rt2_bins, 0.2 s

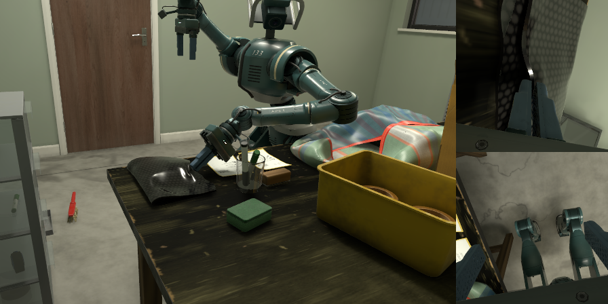R 414 41 314, 0 0 -100, 0 -100 0, 110. L 524 403 38, 80 15 -58, 59 -4 81, 4. Camera 905 1284 450, -45 -82 -36, -88 46 5

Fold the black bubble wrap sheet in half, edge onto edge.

0 128 128 128 128 128 128 0 134 128 140 129 132 127 254
